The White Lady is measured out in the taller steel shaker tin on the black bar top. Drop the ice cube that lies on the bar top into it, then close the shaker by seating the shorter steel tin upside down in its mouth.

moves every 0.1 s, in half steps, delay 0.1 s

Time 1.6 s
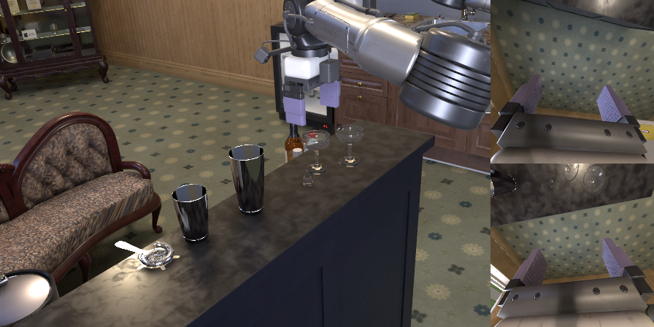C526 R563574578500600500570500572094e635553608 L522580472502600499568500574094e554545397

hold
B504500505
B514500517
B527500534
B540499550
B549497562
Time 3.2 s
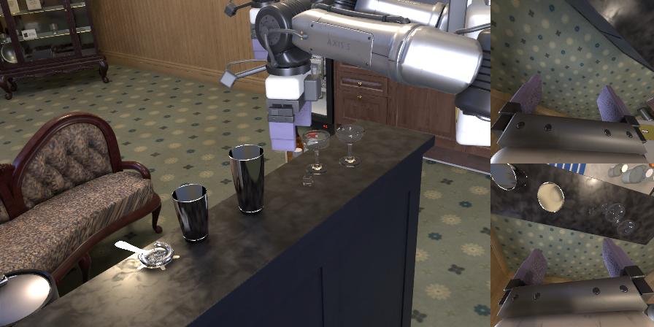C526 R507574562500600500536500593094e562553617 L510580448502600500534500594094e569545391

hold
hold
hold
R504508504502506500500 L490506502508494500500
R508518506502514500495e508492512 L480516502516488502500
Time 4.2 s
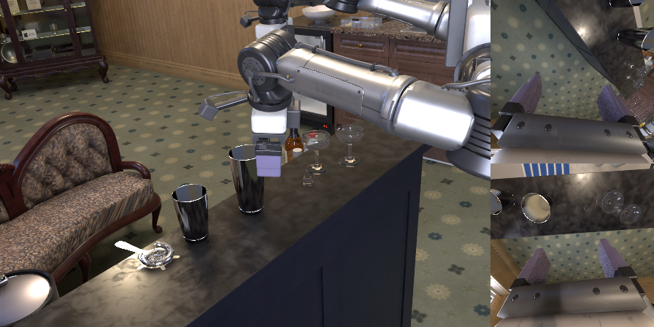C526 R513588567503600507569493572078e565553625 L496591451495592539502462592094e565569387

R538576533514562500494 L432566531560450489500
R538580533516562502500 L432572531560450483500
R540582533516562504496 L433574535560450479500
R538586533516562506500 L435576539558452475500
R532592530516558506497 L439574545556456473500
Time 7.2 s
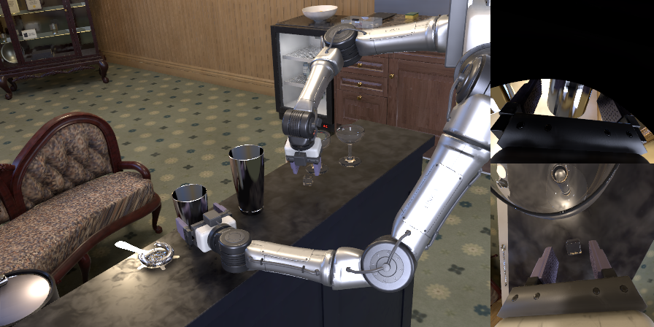C526 R528673582512594532593500464049e564592628 L450663521446498584416501446094e552654454

R500536500500496502473 L478508534500498500460
R500524500 L484506522500498500460
R500516498 L490504514500500500460
L494502508500500500460
L498500502500500500460
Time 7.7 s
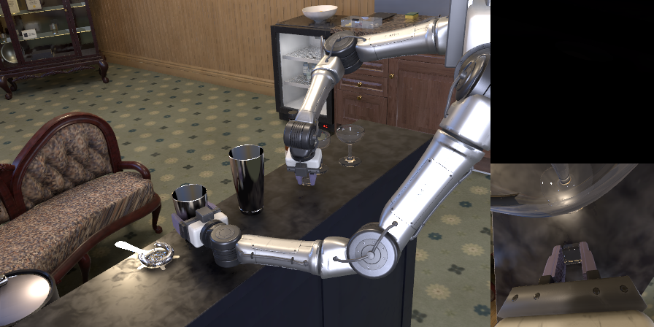C526 R528677582511594532594501465026e564595626 L447664525446498584416501446080e549653461

L502500500500500500490
R502504500500498500495 L502500500500500500490
L500500500500500498490
hold
L500500498500500500500
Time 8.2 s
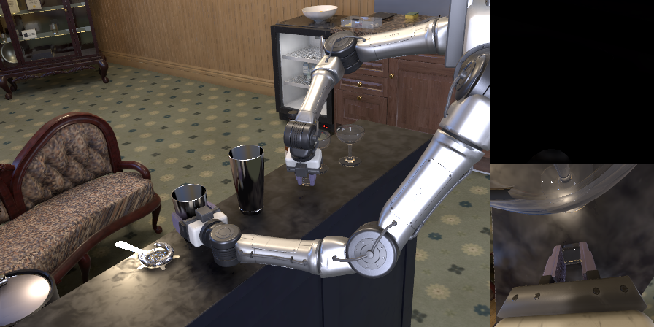C526 R528677582511594532594501466026e564595627 L447664525446498584416502446080e548653461

hold
hold
hold
R502490502 L500496500
R504472502 L500492500
R502442500 L500482500
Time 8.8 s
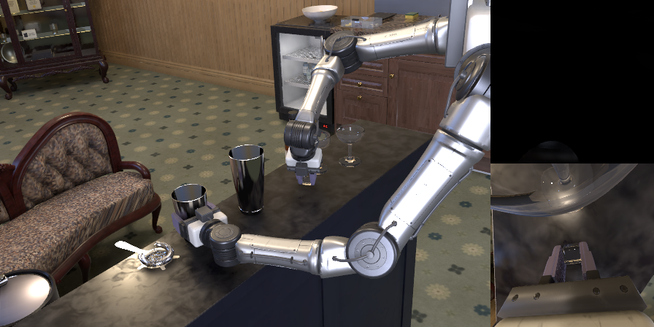C526 R529675582511594532594501466026e564594627 L447663525446498584416502446080e548653460

R500418498498498500500 L500474500
R498398498496488500500 L500466498e494488476
R498388498492474500500 L500460498
R496384498488462502500 L500452500
R494386498484456502500 L500446502
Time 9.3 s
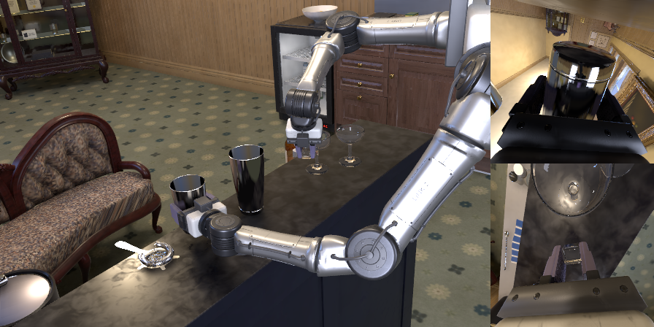C526 R528649581504596528598501482026e567578634 L447654525446498584416501446080e547650454

R484392490482450500500 L500438502
R468404478482446498500 L498434500
R445434459482448498500e488470478 L496434498
R423466445484450496500 L498438498
R409492435486454496500 L498444500
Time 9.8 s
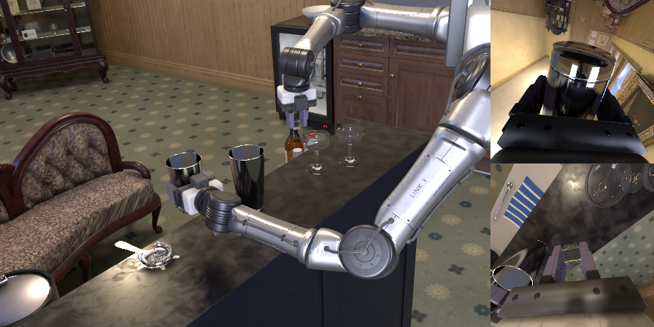C526 R515628572497599511595500532026e567568633 L447637525446498584416502446080e542644446

R405504431488458496500 L498450500
R409508437490462498500 L500456500
R417508443492466498500 L500462498
R431508451494472498500 L500466498
R443508459494476496500 L498470498
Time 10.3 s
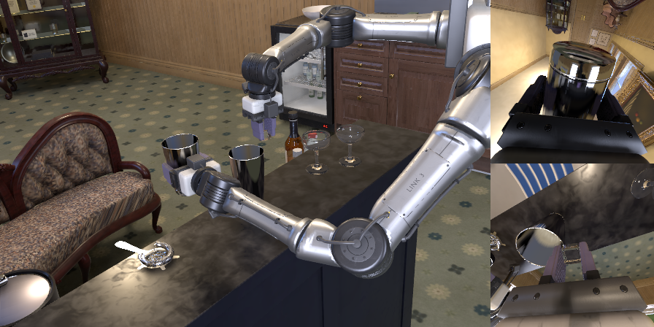C526 R496629558498600503582500557026e556574612 L446627525446498584416501446080e538637441

R454506467496480498500 L500476500
R462504473498484498500 L500482502
R474504482498490500500 L500486500
R484504488498492500500 L500490500
R492502494 Le496490494
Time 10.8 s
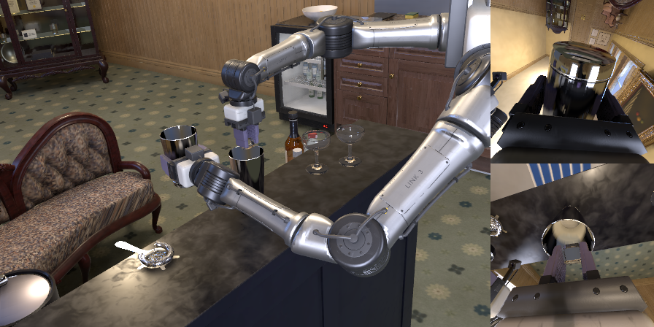C526 R487630552500600499573501568026e553577600 L446623525446498584416502446080e536634439

R496500498 L500498502
hold
hold
R500504500 L500498500496500506500
R500510500 L500496498492500514500
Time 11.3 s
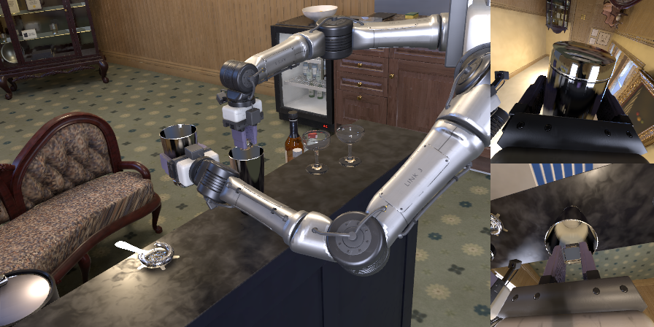C526 R486630552500600499573501568026e553577599 L446622525446498584416500446080e536633439

R500518500 L498492498484500524500
R500524500 L496490500478500534500
R500526500 L496484500471500544500
R500524498 L496484498467500552500
R500518498 L496482498463500557500
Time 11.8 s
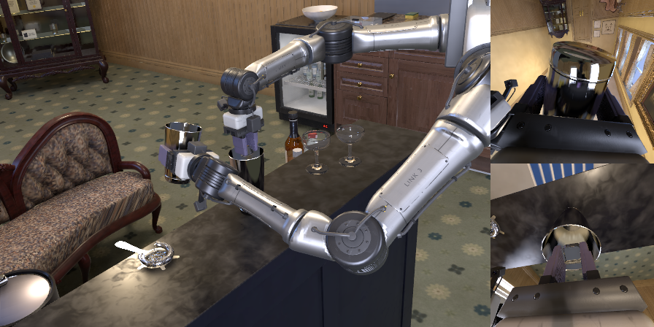C526 R486637551500600500573500568026e553580599 L445618525446498584425455451080e536633439

R498510498500500498514 L494482498463500557500
R498504500500500498513 L494482500461500557500
R500500500500500500500 L496482500461500559500
L498482498461500559500
R500498502 L498482500463500559500
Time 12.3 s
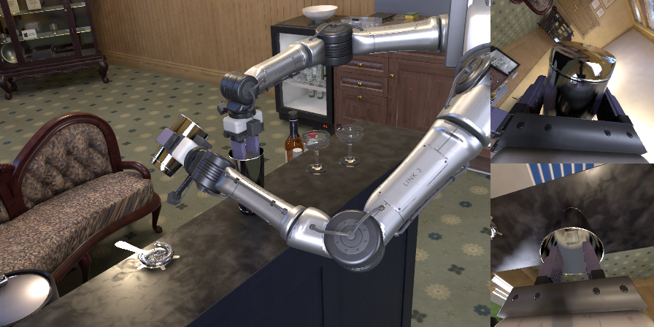C526 R486637551500600500573500568039e553581598 L445613524447499585462411475080e535633441

R498488498 L500484500461500559500
R498472498500500500540 L504484504461500559500
R500448500500500500540 L510484508461498557500
R502430504500498500540 L516486512461498557500e498488486
R516420510498486504540 L522486516461498557500e498486482
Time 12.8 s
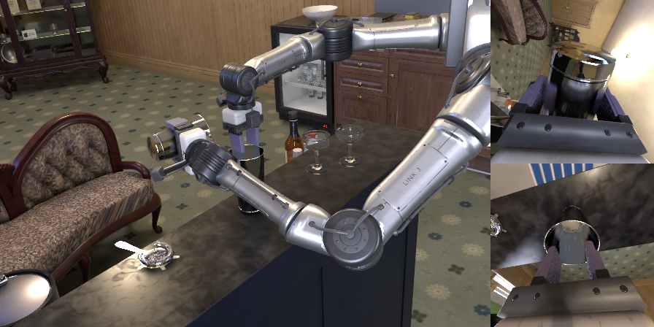C526 R486628552500600500573500568051e553576599 L447609526447500585509401506080e534632440

R534420516496470508540 L526488516461498559500
R554448529496454512534 L532490522461496557500
R564478535496444516500 L538492527461496555500
R569498539496440518500 L540490529461496555500
R571500539498440518500 L544494533459496555500
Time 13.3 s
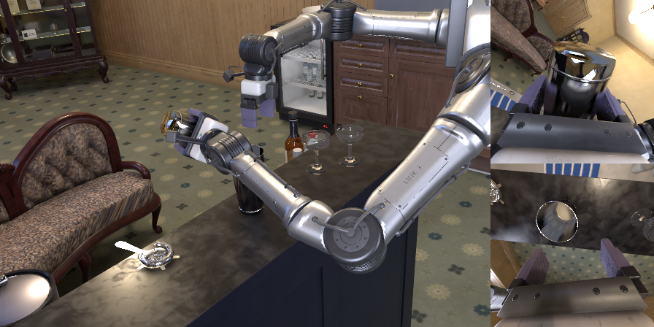C526 R500616558489599494540510591094e560569621 L456606532444501583555426539080e535631438

R571502539500440518500 L553496543461496553500
R569500539502440520500 L565498551465494548500
R569502539504440520500 L575504559471494540500
R567502537504442520500 L579508559476494532500
R560504533506448520500e553500563 L571510555480494526500
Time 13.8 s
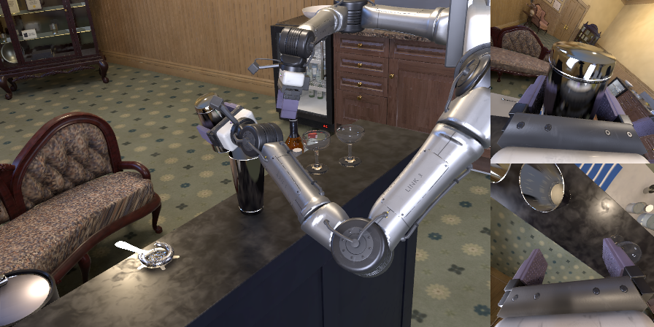C526 R520616569475596486481509598094e574570643 L476607547439502579575470559080e541643448

R552502529506456518500e547498551 L559510545484494520500
R542500523506464514500e539500541 L540520529490496514500
R534500518504472512500e534502532 L522532514
R524502514504480508500 L508534504498500502500
R516502512502488504500 L502524502
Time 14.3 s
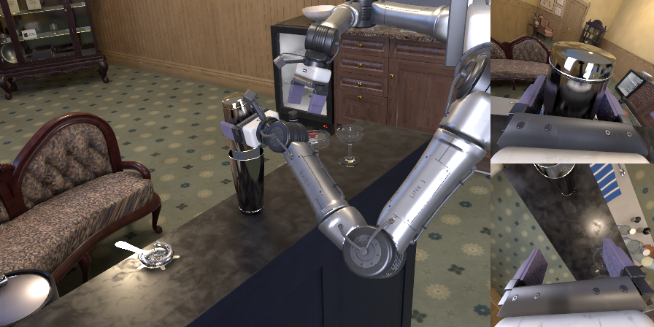C526 R529617574468593483455501589094e584570653 L484614553437502577576481562080e548651454

R506500506502494502500 L498510500
hold
hold
hold
L500500500
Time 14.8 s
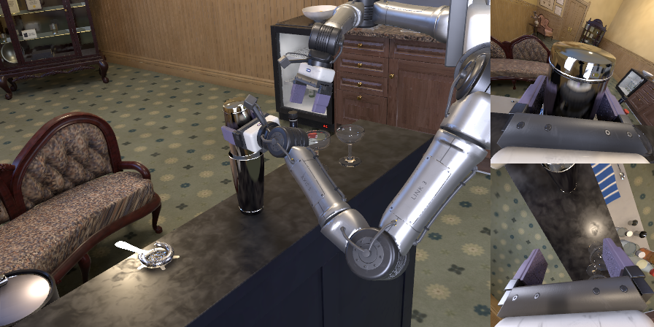C526 R530617575468593483453500588094e585570654 L484615553437502577576481562080e549651454

L500504500
R500500500 L498508500
L498510500500500502500
L498510500
L496510498
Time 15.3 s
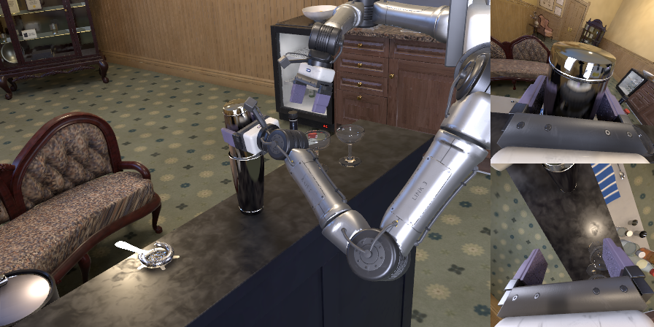C526 R530617575468593483453500588094e585570654 L484617553437501577576481562080e549652453

L494508496
L494506494
L494506494
L494508496
L496510498
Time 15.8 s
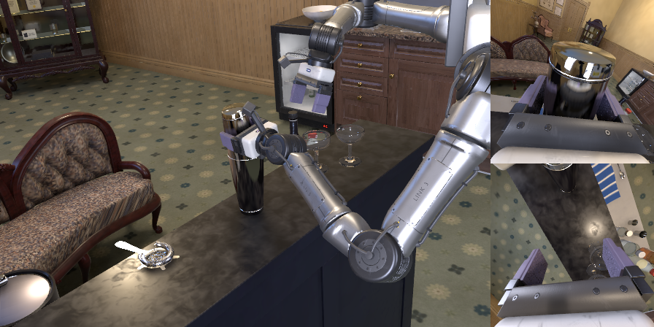C526 R530617575468593483453500588094e585570654 L482619552437501577576481562080e550652452

L498512500
L502512502496500502500
L506508504492500508500
L508504506490500512500
L508506506492500512500
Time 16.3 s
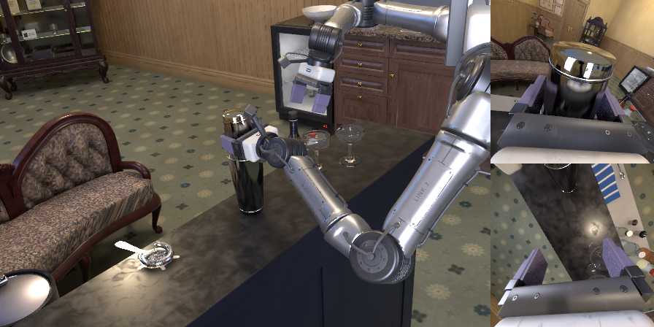C526 R530617575468593483453500588094e585570654 L483621552437502577577488563080e550652452

L506506506492500510500
L508508508490500510500
L508506508492500510500
L504508504494500508500
L500510502
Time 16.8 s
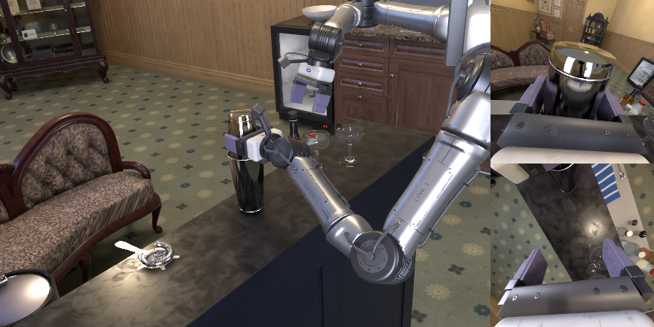C526 R530617575468593483453500588094e585570654 L485624554437502577577499563080e551652452

L498510500500500500500
L500512500
L500516500
L498520500
L500500500500500500500
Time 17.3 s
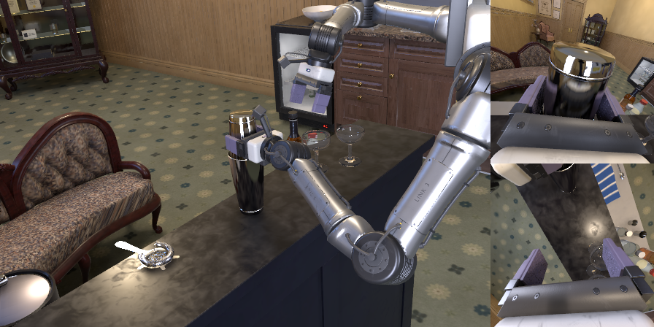C526 R529617575468593483453500588094e585570654 L485624554437500577577498563080e552653452

hold
L500498500498500500500
hold
hold
hold
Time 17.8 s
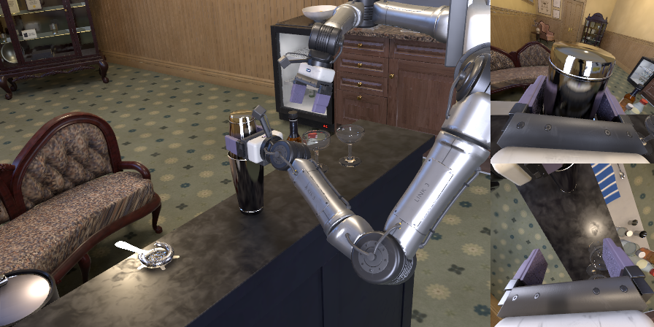C526 R530617575468593483453500588094e585570654 L485624554437501577577499563080e551653452

L500498498500500500514
L498500498
L498500500498500500500
hold
hold
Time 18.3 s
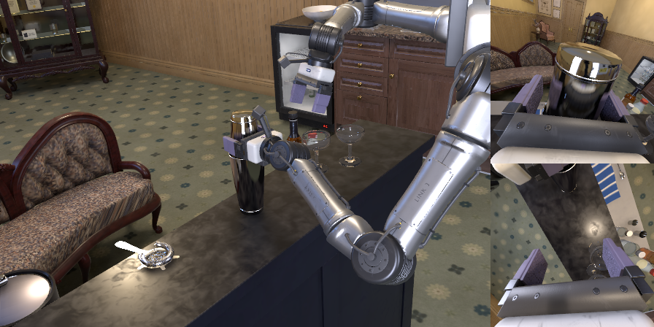C526 R529617575468593483453500588094e585570654 L485624554437502577577499563094e551652452

L504498496
L508500492
L512498484
L518494476
L529490464
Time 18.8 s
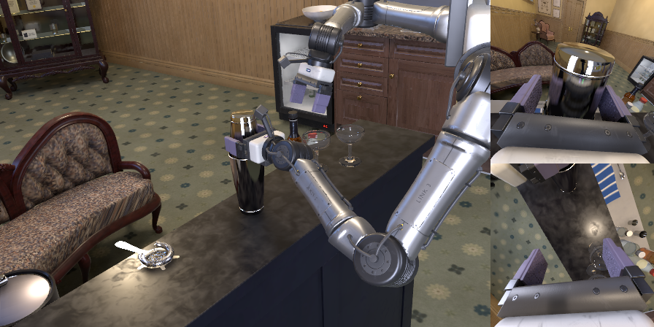C526 R530617575468593483453500588094e585570654 L487623551437502577577499563094e553653449

L537492453
L543490449
L543490447
L539490455
L533492460
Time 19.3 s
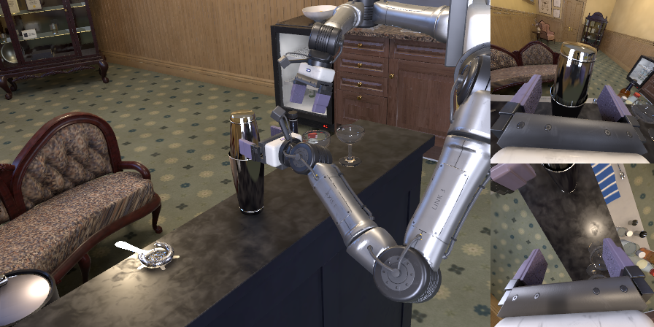C526 R530617575468593483453501588094e585570654 L498621538437502577577499563094e560652436

L524492472
L516494482
L508496490
L504498496
hold
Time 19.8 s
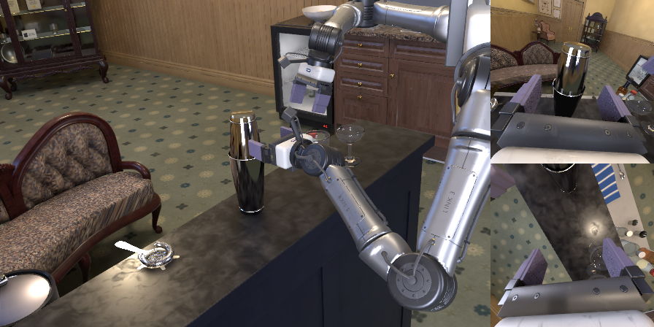C526 R530617575468593483453500588094e585570654 L502619534437502577577499563094e563651431

hold
hold
hold
hold
hold
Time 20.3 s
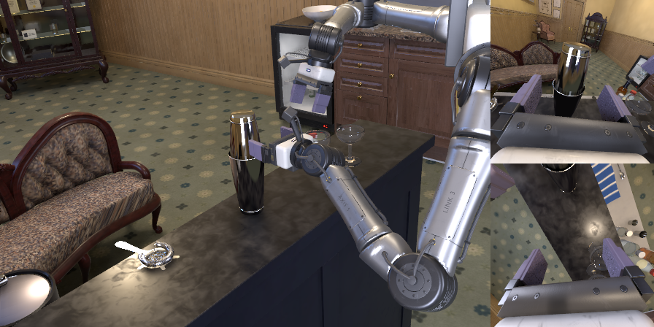C526 R530617575468593483453500588094e585570654 L502619534437502577577499563094e563651431

hold
hold
hold
hold
hold
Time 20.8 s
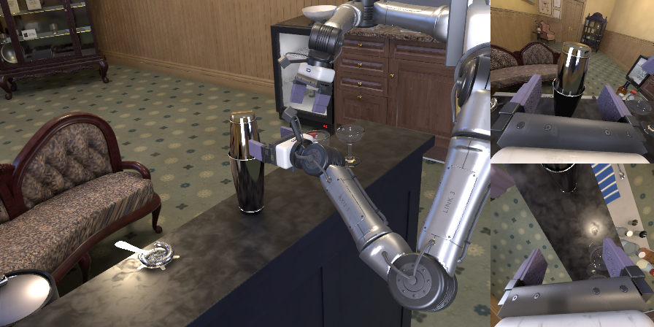C526 R530617575468593483453500588094e585570654 L502619534437502577577499563094e563651431

hold
hold
hold
hold
hold
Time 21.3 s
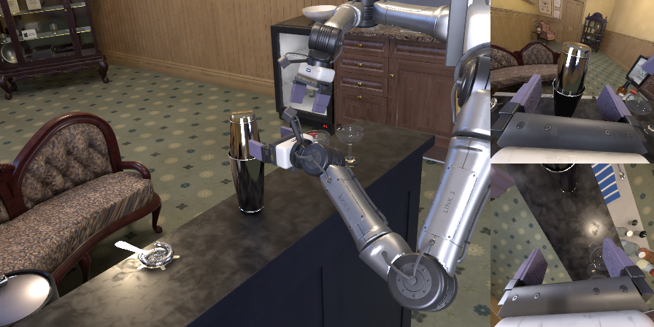C526 R530617575468593483453500588094e585570654 L502619534437502577577499563094e563651431

done
